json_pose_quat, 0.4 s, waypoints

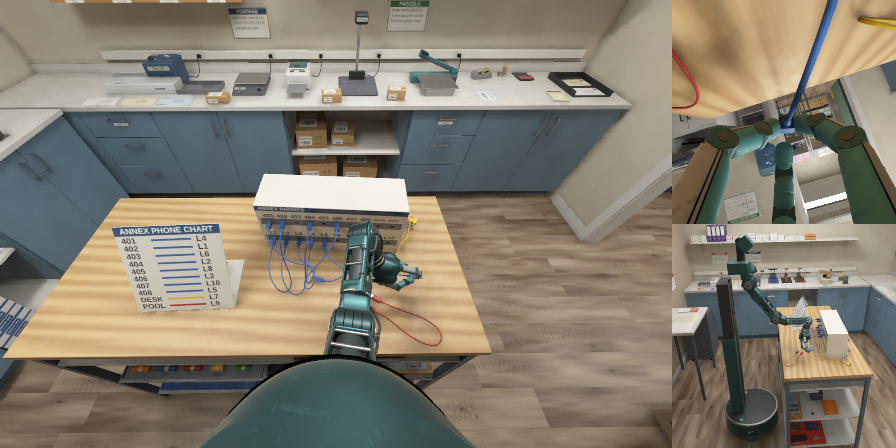R 510 -235 101, 10 -82 -56, 68 -35 64, 17, tips 0 -12 153, 16 9 155, -17 10 153. Base. Head 0 50. Camera 107 0 833, 64 0 -77, 0 -100 0
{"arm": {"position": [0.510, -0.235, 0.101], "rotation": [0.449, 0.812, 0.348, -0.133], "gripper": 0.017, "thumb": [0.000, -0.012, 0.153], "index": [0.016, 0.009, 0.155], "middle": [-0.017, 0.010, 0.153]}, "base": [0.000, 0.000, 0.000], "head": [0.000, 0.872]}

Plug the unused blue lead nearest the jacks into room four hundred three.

{"arm": {"position": [0.490, -0.248, 0.145], "rotation": [0.537, 0.738, 0.397, -0.098], "gripper": 0.002, "thumb": [0.000, -0.006, 0.151], "index": [0.006, 0.003, 0.150]}}
